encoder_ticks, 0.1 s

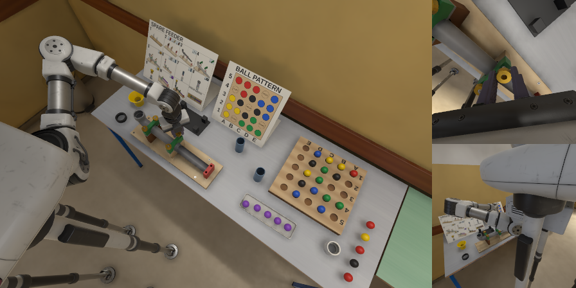R joints -38 107 103 129 85 70 -134, 577 -153 897, 0 0 -100, 71 -71 0, 24. Torso joints 667. Base. Camera 176 -497 1770, 42 18 -89, 37 -93 -1
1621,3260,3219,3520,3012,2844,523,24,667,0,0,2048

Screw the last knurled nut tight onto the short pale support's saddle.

1624,3255,3229,3519,3023,2839,519,0,667,0,0,2048
